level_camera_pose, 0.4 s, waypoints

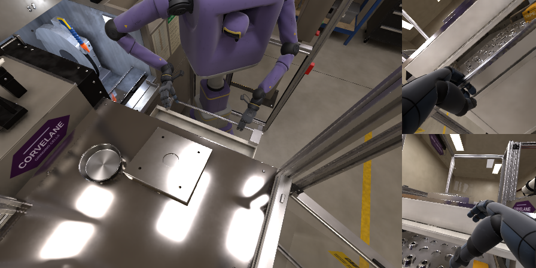R -117 805 613, 35 60 -71, -41 -59 -70, 83, tips 17 -9 105, 26 89 107, 7 89 107. L 259 956 568, -18 95 -27, 39 32 86, 6, tips 16 -32 105, 26 -54 108, 7 -54 108. Camera 2013, 3 88 48, 100 -4 0
R471701403535560429459441430083t500500500i500500500m500500500 L565739392482595473539532586006t500500500i500500500m500500500

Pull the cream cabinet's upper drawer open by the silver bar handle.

R463708408528581448460461417083t500501500 L569739400482595474539531587000t500502501i500506497m500506497
